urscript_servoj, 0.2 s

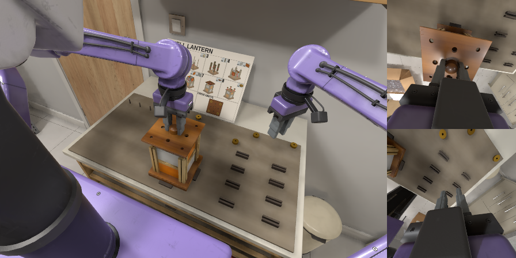R joints 142 38 48 93 -20 -102 20, 514 -218 217, 0 0 -100, 76 -65 0, 24. L joints 145 27 60 110 -16 -93 92, 397 65 217, 0 0 -100, -1 -100 0, 30. Torso joints 725. Base. Camera 39 -136 626, 65 26 -71, 40 -92 3
servoj([2.4752, 0.6583, 0.8324, 1.6207, -0.3488, -1.7808, 0.3524]) # right
rq_move(190) # right
servoj([2.5370, 0.4767, 1.0552, 1.9207, -0.2832, -1.6276, 1.6059]) # left
rq_move(172) # left
set_torso([0.725])
set_base([0.000, 0.000, 0.0000])

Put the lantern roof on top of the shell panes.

servoj([2.4757, 0.6604, 0.8321, 1.6219, -0.3493, -1.7808, 0.3520]) # right
servoj([2.5341, 0.4753, 1.0532, 1.9245, -0.2906, -1.6185, 1.6046]) # left
rq_move(199) # left
